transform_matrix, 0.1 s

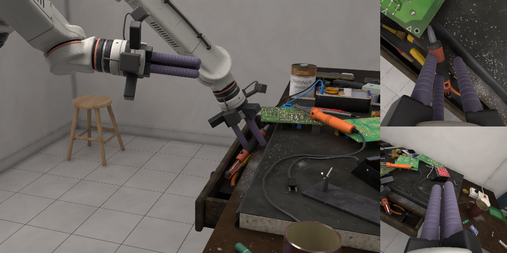R 674 135 1175, 95 30 -12, 23 -37 90, 10. L 751 435 919, 43 27 -86, 79 -56 22, 37. Camera 928 -655 1347, -30 90 -33, 95 32 0
right matrix: -0.221 0.234 0.947 0.674 0.879 -0.373 0.297 0.135 0.423 0.898 -0.123 1.175; gripper: 0.010
left matrix: 0.426 0.795 0.433 0.751 0.782 -0.564 0.266 0.435 0.455 0.225 -0.862 0.919; gripper: 0.037

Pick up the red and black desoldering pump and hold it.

left matrix: 0.425 0.794 0.435 0.751 0.780 -0.565 0.268 0.435 0.459 0.225 -0.860 0.919; gripper: 0.028
